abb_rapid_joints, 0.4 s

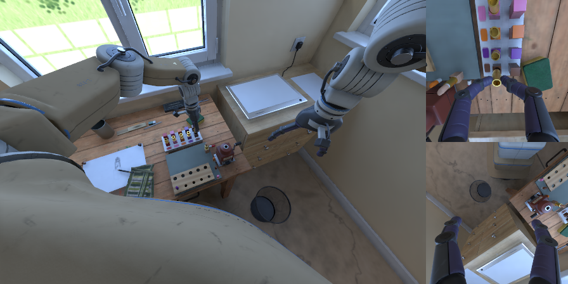R joints 109 11 -100 93 -83 17 81, 390 -124 298, 0 0 -100, 0 100 0, 126, tips 0 -74 146, 0 74 147. L joints 81 20 -110 53 -66 7 -10, 476 285 91, 0 0 -100, 73 69 0, 11, tips 0 13 146, 0 -14 147. Torso joints 569. Base. Camera 84 27 675, 50 20 -84, 37 -93 0
T_ROB_R: MoveAbsJ [108.6,11.2,-100.0,93.0,-82.7,17.2,81.3], vmax, fine, tool0;
T_ROB_R: g_MoveTo 126.1;
T_ROB_R: Set_thumb [0.0,-74.4,146.1];
T_ROB_R: Set_index [0.0,73.6,146.7];
T_ROB_L: MoveAbsJ [81.1,19.6,-110.4,52.7,-65.9,6.6,-10.4], vmax, fine, tool0;
T_ROB_L: g_MoveTo 10.9;
T_ROB_L: Set_thumb [0.0,13.4,145.9];
T_ROB_L: Set_index [0.0,-14.1,146.8];
Set_torso [569.1];
Set_base [0.0,0.0,0.0];

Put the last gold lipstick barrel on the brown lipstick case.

T_ROB_R: MoveAbsJ [108.5,11.2,-100.1,92.9,-82.7,17.2,81.2], vmax, fine, tool0;
T_ROB_L: MoveAbsJ [80.3,19.2,-110.7,51.9,-65.1,6.4,-10.7], vmax, fine, tool0;
T_ROB_L: g_MoveTo 0.0;
T_ROB_L: Set_thumb [0.0,8.4,144.2];
T_ROB_L: Set_index [0.0,-7.1,144.4];
